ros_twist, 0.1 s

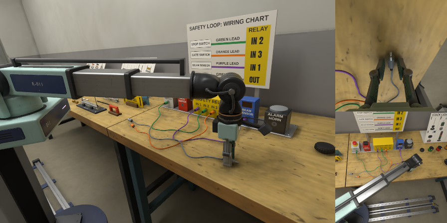R 743 -359 17, 0 0 -100, -67 -74 0, 29. Base. Camera 487 -793 381, 17 92 -37, 97 -22 -10

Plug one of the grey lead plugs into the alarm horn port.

twist: {linear: {x: 0.000, y: 0.000, z: 0.000}, angular: {x: 0.00, y: 0.00, z: 0.00}}
gripper: {position: 0.000}
cmd_vel: {linear: {x: 0.000, y: 0.000}, angular: {z: 0.00}}
